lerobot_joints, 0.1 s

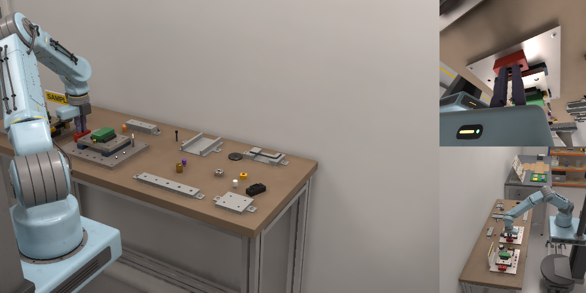R joints -56 49 -34 90 16 60 98, 520 332 56, -1 0 -100, 98 -22 0, 8. Torso joints 530. Base. Camera -611 -850 743, 78 45 -43, 50 -87 0
{"j1.pos": -56.4, "j2.pos": 48.6, "j3.pos": -33.7, "j4.pos": 90.2, "j5.pos": 16.2, "j6.pos": 60.2, "j7.pos": 97.6, "grip.pos": 12, "t1.pos": 530.0, "forward.pos": 0.0, "left.pos": 0.0, "turn_left.pos": 0.0}

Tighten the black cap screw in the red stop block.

{"j1.pos": -60.6, "j2.pos": 50.7, "j3.pos": -41.1, "j4.pos": 91.2, "j5.pos": 22.5, "j6.pos": 62.3, "j7.pos": 117.6, "grip.pos": 0, "t1.pos": 529.9, "forward.pos": 0.0, "left.pos": 0.0, "turn_left.pos": 0.0}
